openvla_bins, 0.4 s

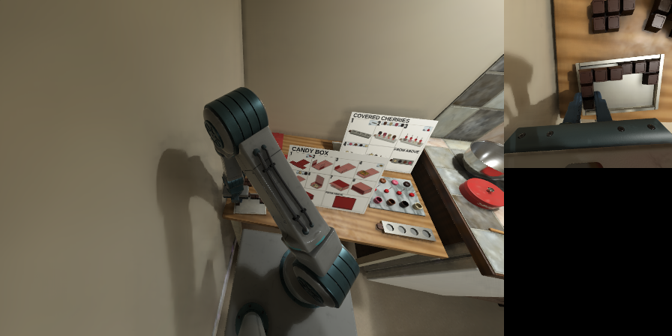R -71 157 828, 0 53 85, 100 5 -3, 21. Base. Head 8 54. Camera 816, 0 -59 -81

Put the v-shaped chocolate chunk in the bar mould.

128 132 133 129 128 127 40 128 128 128 128 128
